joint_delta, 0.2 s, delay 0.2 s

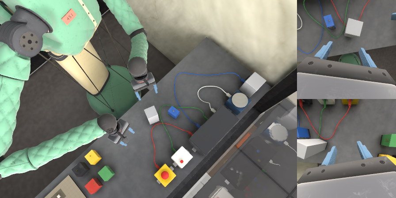R joints 18 72 -40 133 46 -76 60, 562 -386 193, 34 -3 -94, -9 -100 0, 63. L joints 21 2 -45 122 15 -114 14, 556 -143 235, 26 -23 -94, -66 -75 0, 84. Torso joints 900. Base. Camera 825 -440 1336, -22 24 -95, 89 44 -9

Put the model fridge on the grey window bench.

R500500500499500501500500 L499503503511504489501500 B500500500
